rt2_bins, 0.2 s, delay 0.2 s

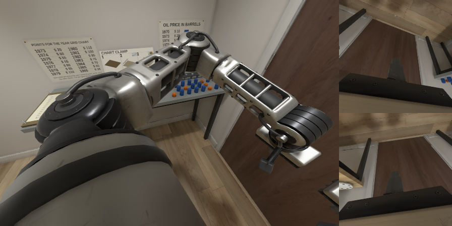R 457 -106 920, 51 -6 -86, 12 99 0, 0. L 477 51 932, 51 -6 -86, 12 99 0, 0. Base. Head 58 42. Camera 84 71 1273, 39 63 -67, 85 -53 0

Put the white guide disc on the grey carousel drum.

0 128 128 128 128 128 128 254 128 128 128 128 128 128 254 148 127 105 128 128
